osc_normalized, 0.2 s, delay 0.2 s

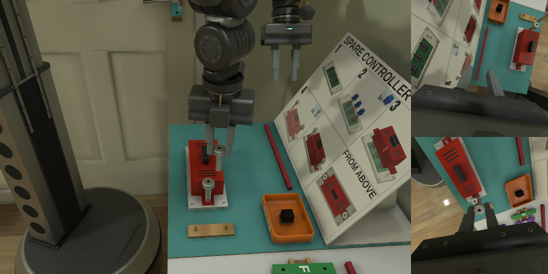R 559 -180 948, 0 0 -100, 98 18 0, 23. L 643 95 982, 16 -40 -90, -93 -38 0, 33. Base. Camera 683 -672 1354, -24 76 -60, 95 31 2

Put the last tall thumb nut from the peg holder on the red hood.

[-0.133, 0.234, -0.003, -0.008, -0.005, 0.209, 1.00, 0.000, 0.000, 0.000, 0.000, 0.000, 0.000, 0.40, 0.000, 0.000, 0.000]
